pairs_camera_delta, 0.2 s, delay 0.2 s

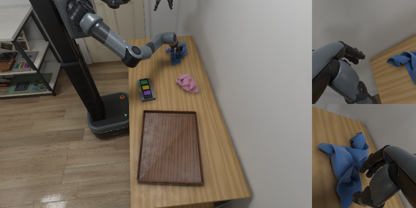R 146 -380 1342, 2 58 82, 64 -63 44, 44, tips 17 16 123, 26 76 125, 6 77 125, -13 40 66. L 51 -694 1292, 1 59 81, -97 21 -14, 96, tips 17 13 122, 29 -106 123, 6 -107 125, -18 -107 121. Base. Camera 953, -1 -59 -81

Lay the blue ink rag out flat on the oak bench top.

R: position x=+6 y=+15 z=+14 rotation rx=+0.3 ry=-3.3 rz=-5.0 grip=+2 thumb thumb_x=+0 thumb_y=-1 thumb_z=+0 index index_x=+0 index_y=+2 index_z=+0 middle middle_x=+0 middle_y=+1 middle_z=+0 ring ring_x=+0 ring_y=+0 ring_z=+0 | L: position x=+0 y=+0 z=+0 | base forward=+0 left=+0 turn_left=+0.0
